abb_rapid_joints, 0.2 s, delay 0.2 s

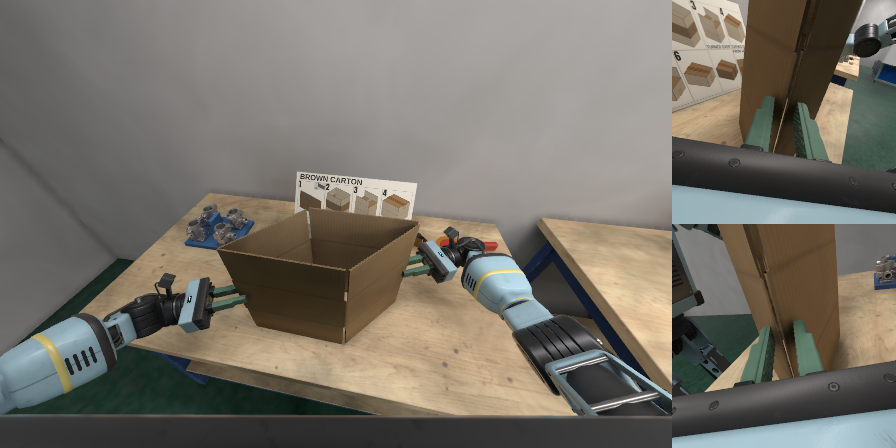R joints 54 22 -29 40 -58 105 -102, 489 -182 947, -27 96 -1, 96 27 -1, 22. L joints 33 62 -54 92 -9 51 -122, 411 231 948, 27 -96 0, -96 -27 0, 22. Torso joints 505. Base. Head 0 41. Camera 114 0 1438, 75 0 -66, 0 -100 0
T_ROB_R: MoveAbsJ [54.0,22.2,-28.7,40.3,-58.2,105.2,-102.2], vmax, fine, tool0;
T_ROB_R: g_MoveTo 21.7;
T_ROB_L: MoveAbsJ [33.0,61.8,-53.6,92.4,-8.9,51.5,-122.0], vmax, fine, tool0;
T_ROB_L: g_MoveTo 21.7;
Set_torso [504.8];
Set_base [0.0,0.0,0.0];
Set_head [0.1,41.4];

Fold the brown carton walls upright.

T_ROB_R: MoveAbsJ [50.2,21.3,-28.7,49.0,-58.1,99.2,-98.0], vmax, fine, tool0;
T_ROB_R: g_MoveTo 15.2;
T_ROB_L: MoveAbsJ [34.5,58.2,-54.7,94.5,-11.4,46.4,-120.5], vmax, fine, tool0;
T_ROB_L: g_MoveTo 17.1;
Set_base [0.0,-0.1,0.0];
